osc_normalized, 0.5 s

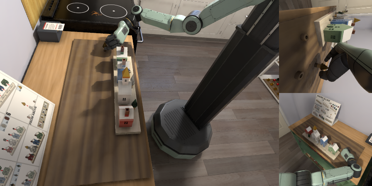R 581 -470 61, 70 -37 -61, 47 88 0, 26, tips 19 25 148, 20 87 150, 8 52 90, -13 48 79. Base. Camera 915 322 695, -41 -47 -78, -86 49 15

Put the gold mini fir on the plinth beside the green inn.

[0.038, -0.021, -0.036, 0.000, 0.000, 0.000, 0.55, 0.000, 0.000, 0.000, 0.000, 0.000, 0.000, 0.000, 0.000, 0.000, 0.000, 0.000, 0.000, 0.000, 0.000, 0.000]
